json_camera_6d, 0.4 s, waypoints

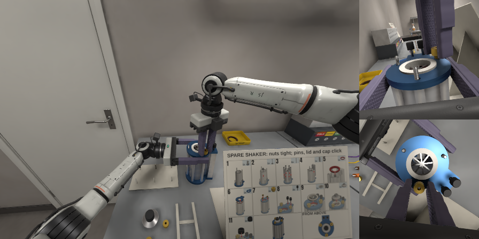R 101 122 479, 0 87 49, 87 -24 43, 29. L 102 135 527, 100 0 0, 0 48 -88, 100. Base. Camera 536, 0 -88 -48
{"right": {"position": [0.101, 0.122, 0.479], "rotation": [-0.491, -0.426, 0.760, 0.871, -0.235, 0.431], "gripper": 0.029}, "left": {"position": [0.102, 0.135, 0.527], "rotation": [0.004, -0.875, -0.483, 0.001, 0.483, -0.875], "gripper": 0.100}, "base": [0.000, 0.000, 0.000]}

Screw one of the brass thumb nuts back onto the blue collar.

{"right": {"position": [0.101, 0.122, 0.479], "rotation": [-0.483, -0.428, 0.764, 0.876, -0.232, 0.424], "gripper": 0.013}, "left": {"position": [0.102, 0.135, 0.527], "rotation": [0.004, -0.876, -0.483, 0.002, 0.483, -0.876], "gripper": 0.091}, "base": [0.000, 0.000, -0.001]}
